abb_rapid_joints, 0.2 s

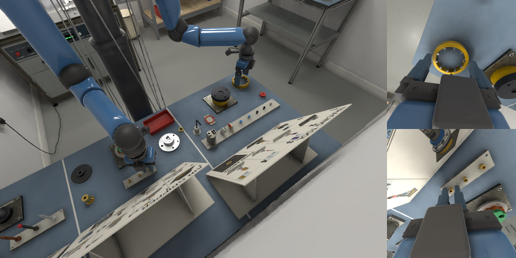R joints -10 15 76 0 -91 41, 518 -143 35, -1 0 -100, -52 -85 1, 17. L joints 45 5 89 0 -94 -24, 352 492 38, 0 0 -100, 37 -93 0, 94. Torso joints 820. Base. Camera 862 -121 680, -50 28 -82, 56 83 -5
T_ROB_R: MoveAbsJ [-9.5,14.7,75.8,-0.2,-90.9,40.9], vmax, fine, tool0;
T_ROB_R: g_MoveTo 17.3;
T_ROB_L: MoveAbsJ [45.5,4.8,89.2,0.0,-93.8,-23.9], vmax, fine, tool0;
T_ROB_L: g_MoveTo 94.0;
Set_torso [820.3];
Set_base [0.0,0.0,0.0];

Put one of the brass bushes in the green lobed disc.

T_ROB_R: MoveAbsJ [-9.5,14.8,74.9,-0.2,-90.0,40.9], vmax, fine, tool0;
T_ROB_R: g_MoveTo 17.5;
Set_base [0.1,0.0,0.0];
